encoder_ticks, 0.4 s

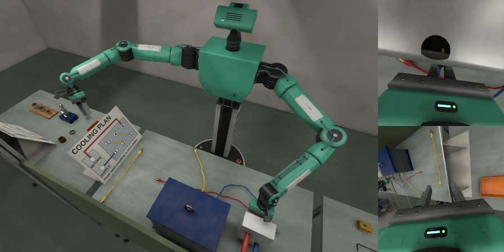R joints 106 73 -117 53 -46 82 -22, 591 -682 355, 25 49 -84, 0 -86 -50, 50. L joints 69 54 -101 85 62 -44 46, 660 388 68, 36 -1 -93, 0 -100 1, 15. Torso joints 831. Base. Camera 1063 225 1138, -60 -30 -74, -43 90 -2
3257,2882,716,2653,1525,2977,1794,50,2828,2658,904,3010,2755,1542,2566,15,831,0,0,2048

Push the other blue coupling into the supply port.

3256,2880,716,2652,1526,2977,1794,50,2828,2660,904,3012,2755,1542,2566,34,831,0,0,2048
